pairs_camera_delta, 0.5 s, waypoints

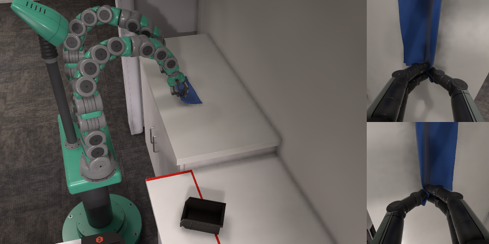R -7 -146 1872, 28 64 71, 90 -43 3, 0, tips 0 -10 146, 12 3 146, -12 4 147. L -73 -281 2020, 29 64 71, -90 43 -2, 0, tips 0 9 146, 12 -4 147, -12 -5 147. Camera 1298, 2 -75 -66

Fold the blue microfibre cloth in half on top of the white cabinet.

R: position x=-34 y=+32 z=+13 rotation rx=-0.2 ry=+0.7 rz=-0.8 thumb thumb_x=+0 thumb_y=+33 thumb_z=-21 index index_x=+0 index_y=-25 index_z=-15 middle middle_x=+0 middle_y=-25 middle_z=-15 | L: position x=-36 y=+33 z=+14 rotation rx=-0.2 ry=+0.7 rz=-0.8 thumb thumb_x=+0 thumb_y=-34 thumb_z=-23 index index_x=+0 index_y=+26 index_z=-15 middle middle_x=+0 middle_y=+26 middle_z=-16
